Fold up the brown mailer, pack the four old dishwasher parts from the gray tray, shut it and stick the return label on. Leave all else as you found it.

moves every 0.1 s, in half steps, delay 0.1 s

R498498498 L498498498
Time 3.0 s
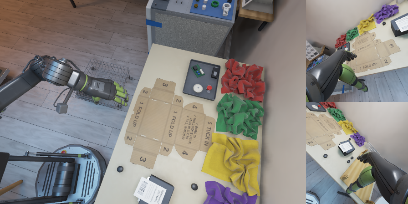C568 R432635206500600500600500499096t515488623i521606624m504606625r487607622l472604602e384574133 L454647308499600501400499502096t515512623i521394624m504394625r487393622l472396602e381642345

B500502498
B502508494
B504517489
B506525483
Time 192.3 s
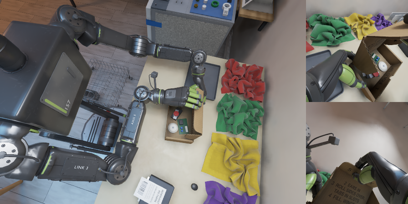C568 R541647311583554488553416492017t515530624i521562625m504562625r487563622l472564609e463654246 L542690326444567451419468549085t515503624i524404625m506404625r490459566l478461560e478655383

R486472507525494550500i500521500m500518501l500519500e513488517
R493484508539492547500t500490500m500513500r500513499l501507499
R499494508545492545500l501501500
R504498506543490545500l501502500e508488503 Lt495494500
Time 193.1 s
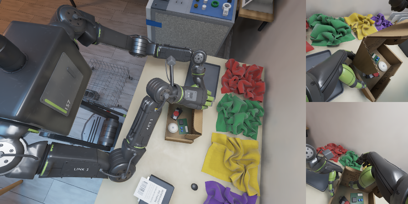C568 R542645315525591532596481479068t515505624i521588625m504588625r487589621l473588610e468647249 L542690326444567451419467549084t515503624i524404625m506404625r490459566l478461560e478655383

R523510491505492518500e519470491
Lt495493501
R496498498500500500500
hold
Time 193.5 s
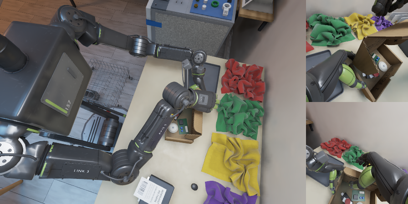C568 R546647314512592536598493483068t515505624i521588625m504588625r487589621l473588609e472641248 L542690326444567451419467549085t515503624i524404625m506404625r490459566l478461560e478655384

hold
R496506498500498504500
R492514497501496508500
R488522497503496512500
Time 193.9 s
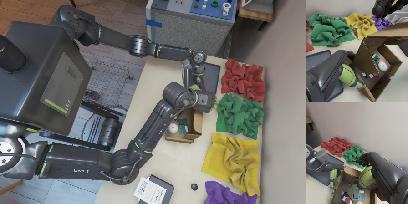C568 R545649314510593536599495484068t515505624i521588625m504588625r487589621l473588609e472641248 L542690326444567451419467549084t515503625i524404625m506404625r490459566l478461560e478655384

R484526497503496514500
R470520500501494514500 Lt495493500
R458510503501494512500
R456504503
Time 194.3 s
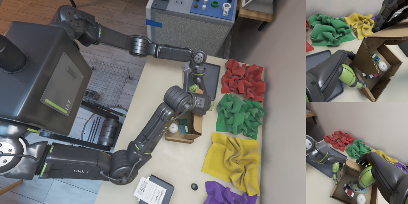C568 R540653314499593538599505488068t515505624i521588625m504588625r487589621l473589609e471643248 L542690326444567451419467549084t515503624i524404625m506404625r490459566l478461560e478655384

R458504503502498504500
R458508503
R460510503500498504500
R462514503
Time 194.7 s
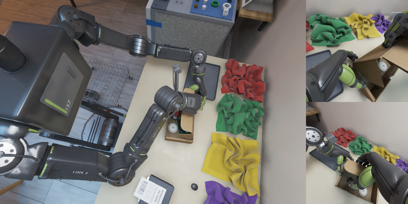C568 R531655315497592538599508489069t515505624i521588625m504589625r487590621l473589609e468647246 L542690326444567451419467549084t515503624i524404625m506404625r490459566l478461560e478655384

R464516504500500504500r500499501
R464518504502498504500
R466522504502498504500
R468526504m500498501r500498500
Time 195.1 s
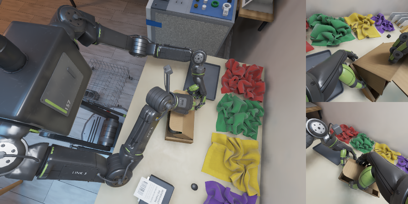C568 R523659316494592539599511491069t515505624i521588625m504589625r487590622l473589609e464652245 L542690326444567451419467549084t515503624i524404625m506404625r490459566l478461560e478655384

R472524502500500504500
R482516501 Lt495493501
hold
Rm499499500
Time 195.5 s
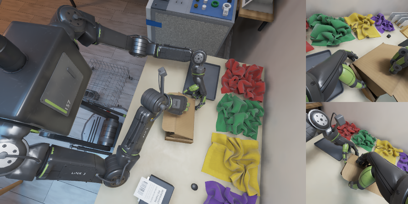C568 R520663317492592538599512491068t515505624i521588625m504588626r487589622l473589609e462654245 L542690326444567451419467549084t515503624i524404625m506404625r490459566l478461560e478655384

hold
R500502498t500506500i500494500l500497500
R512518501499504492500t500512500i500488500r501500500l500490500
R524536502497512482500t500512500i500489500r500501500
R518536497496516472500t500504500i501500500m500498499r500499500l499500498
R509526493494516464500t500504500i500502500m501495500l499504499e473524486
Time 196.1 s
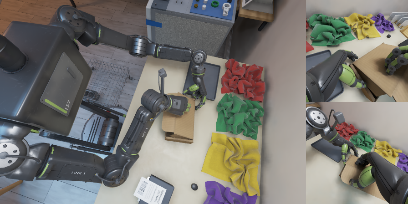C568 R523667317499593538599506487054t515514624i521578625m503588626r488589622l473579610e461656245 L542690326444567451419467549084t515503625i524404625m506404625r490459566l478461560e478655384

R507522492494514464500t500506500i500499500m501493500l499501500
R509520493496512470500t500507499m500495500r500499500l500499500
R508518495496510474500i500498500l500499500 Lt495494500
R506518494496510474500r500499500
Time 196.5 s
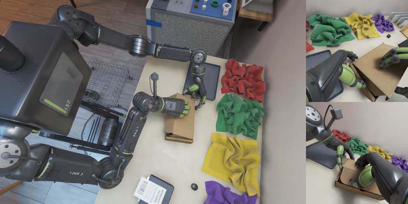C568 R525671316525591533596482477051t516514625i521578625m504581625r488588622l472581609e455661243 L542689326444567451419467549083t515502625i524404625m506404625r490459566l478461560e478655383

R500518496496512472500
R492518497494512472500r500499500 Lt495495500
R488518499495510478500t500504500 Lt495496500
hold
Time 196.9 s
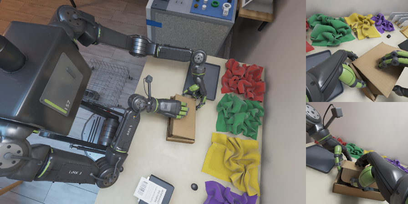C568 R525675316544585528589464471048t515516624i521577625m504581625r488587622l473581609e450666243 L542689326444567451419467549082t515501624i524404625m506404625r490459566l478461560e479655383

R498504498500502494500r500499500l500499500
Lt495497500
hold
R498498498500500500500r500499500 L498498498500500500500t495497500
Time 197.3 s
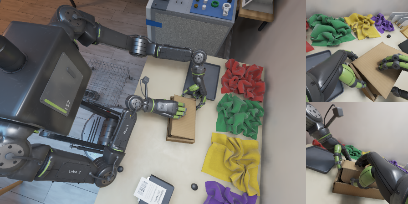C568 R524676316549583526586459469049t515516624i521577625m504581625r488586622l473581609e447667243 L542689326444567451419468549083t515501624i524404625m506404625r490459566l478461560e479655383

hold
Lt495498500
Rt500507500i500497500m500496500
Lt497499500
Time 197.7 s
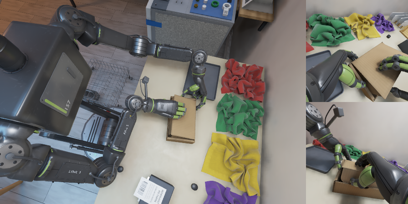C568 R524676316549583526586459469049t515515624i521577625m504581625r488586622l473581609e447667243 L542689326443567451419467549082t513501624i524404625m506404625r490459566l478461560e479655383

hold
R500504498500502498500
R500508498500502496500r500499500 Lt498500500
R500508498
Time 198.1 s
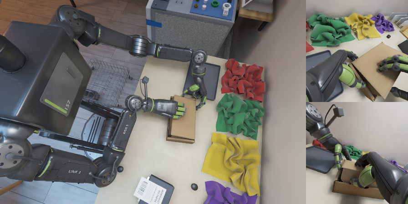C568 R524677316550583526585458469047t514516624i521575625m504581626r488585622l473581609e447668243 L542689326444567451419467549083t514501624i524404625m506404625r490459566l478461560e479655383

R500506496500500498500t501507499
hold
L498500500t498501500
R502502498 Lt499501500
R504504500503492520500 L498502500
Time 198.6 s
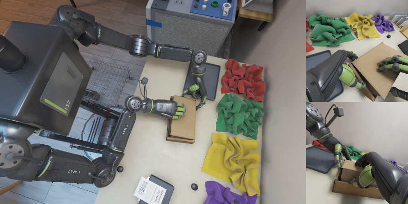C568 R524677316551582526585457469047t515516624i521574625m504581625r488585622l473581609e446668243 L542689326444567451419467549083t514502625i524404625m506404625r490459566l478461560e479655383

R504504504507478547500r500499500 L498504500t499501500
R500508506507478543500l500499500e531474488
R492516505505488522500 Lt498501500
R490524503t501508499i500498499m500495499 L496502500
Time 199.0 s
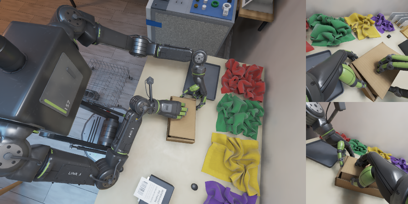C568 R524679316528590533595479479046t515517624i521574625m504581625r488585621l473580609e451664241 L543690326444567451419467549084t515503625i524404625m506404625r490459566l478461560e479655383

R490526503t501508499i500497499m500494499l500499500
R494520502i500498500r500499500
R496518500t500505500i500498500
Rt500505500m500497500r500499500l500499500
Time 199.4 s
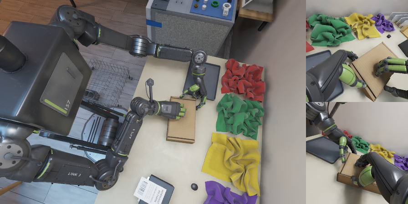C568 R523681317527590534596479479037t516522623i521572625m504577625r488587621l473579609e450665241 L542689326444567451419467549084t516503625i524404625m506404625r490459566l478461560e479655383

Rt500505500m500496500 L498502498t497500499
Rt500503500
Rt500501500i500502500m500497500
Rt499500500
R498496496t499495502i500506502m500501501r499502501l499503500 L506486504500500498500t497499500
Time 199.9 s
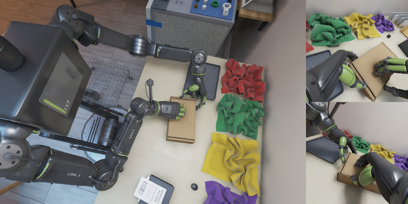C568 R522681317526590534596480480036t516523623i521572625m504577625r488588621l473579609e450665241 L542690326444567451419467549085t515503624i524404625m506404625r490459566l478461560e479655383

R497468488t499481503i500517503m500514502r499510501l499514498 L515464513500498496500
R493444459494506494500t499469500i500526501m500524501r500515500l499523494 L512438533505496490500t499499500
R481434425485514485500t500472497i500523498m500525499l500518495e501486458 L499420552511492485500t502500501
R472444402479520481500i500515497r500509499e492488445 L482426561524486474500
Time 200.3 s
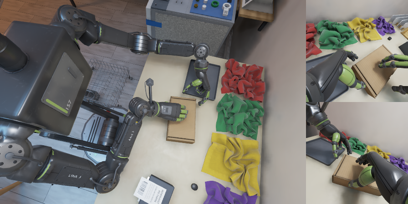C568 R522674311529591530595477477082t515499626i521596627m504596627r488600622l472598605e450664239 L545681331448571452417470546084t513502624i524404625m506404625r490459566l478461560e480653386

R471458392477524478500l500503498e482492443 L468448558535478462500t502500500
R473470388475526476500l500502499e474494440 L462464554539474454500
R474472384474526476500r500501500e470492438 L463468552541474451500
R477474396475524478500i500501500e472490444 L465472542537478454500
